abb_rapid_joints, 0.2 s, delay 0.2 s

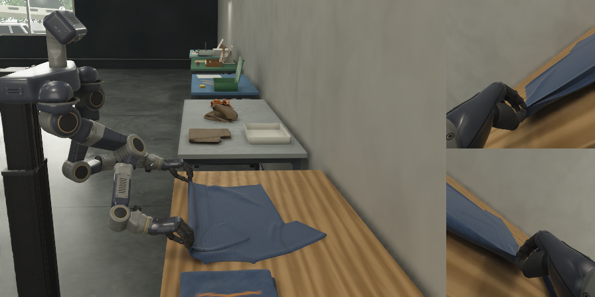R joints -41 56 139 98 36 -80 -122, 474 -276 849, 59 0 -81, 81 0 59, 0, tips 16 46 122, 18 61 126, 4 57 125, -12 52 122, -27 53 109. L joints 48 -12 -9 95 70 -39 -79, 473 327 850, 59 0 -81, -81 0 -59, 0, tips 17 -45 122, 22 -60 126, 4 -58 125, -12 -53 122, -27 -54 109. Torso joints 634. Base. Camera 495 -1649 1572, 7 96 -28, 100 -7 1
T_ROB_R: MoveAbsJ [-41.1,56.4,139.5,98.4,36.4,-79.9,-121.8], vmax, fine, tool0;
T_ROB_R: g_MoveTo 0.0;
T_ROB_R: Set_thumb [16.1,45.7,122.1];
T_ROB_R: Set_index [18.4,60.8,126.2];
T_ROB_R: Set_middle [4.3,57.2,125.5];
T_ROB_R: Set_ring [-12.1,51.6,121.9];
T_ROB_R: Set_little [-27.3,53.0,109.1];
T_ROB_L: MoveAbsJ [47.9,-11.7,-9.1,95.2,69.6,-39.0,-79.4], vmax, fine, tool0;
T_ROB_L: g_MoveTo 0.0;
T_ROB_L: Set_thumb [16.7,-45.4,121.7];
T_ROB_L: Set_index [22.3,-59.6,125.8];
T_ROB_L: Set_middle [4.2,-58.2,125.1];
T_ROB_L: Set_ring [-12.2,-53.0,122.0];
T_ROB_L: Set_little [-27.3,-54.4,109.1];
Set_torso [633.6];
Set_base [0.0,0.0,0.0];

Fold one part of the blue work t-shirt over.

T_ROB_R: MoveAbsJ [-42.2,52.3,144.3,96.7,40.4,-83.0,-124.1], vmax, fine, tool0;
T_ROB_R: g_MoveTo 0.4;
T_ROB_R: Set_thumb [18.7,66.9,111.0];
T_ROB_R: Set_index [19.5,40.5,118.2];
T_ROB_R: Set_middle [4.7,48.6,121.4];
T_ROB_R: Set_ring [-12.2,51.5,121.9];
T_ROB_R: Set_little [-27.2,53.0,109.1];
T_ROB_L: MoveAbsJ [49.1,-15.4,-5.6,93.4,76.7,-42.1,-89.3], vmax, fine, tool0;
T_ROB_L: Set_thumb [18.3,-65.7,111.3];
T_ROB_L: Set_index [20.3,-42.1,118.8];
T_ROB_L: Set_middle [4.7,-51.0,121.4];
T_ROB_L: Set_ring [-12.1,-53.1,121.9];
T_ROB_L: Set_little [-27.2,-54.3,109.1];
Set_base [0.1,0.0,0.0];
